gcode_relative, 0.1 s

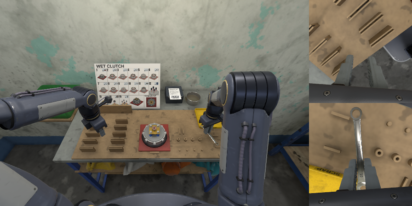R 464 -295 76, -10 -4 -99, -38 92 0, 12. L 413 245 164, 0 0 -100, -71 -70 0, 24. Base. Camera 54 -1 723, 70 -1 -72, -1 -100 0

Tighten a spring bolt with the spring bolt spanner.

T1 G91 G1 X-2.7 Y-10.8 Z-2.4 A0.1 B0.0 C-4.2 S0.2
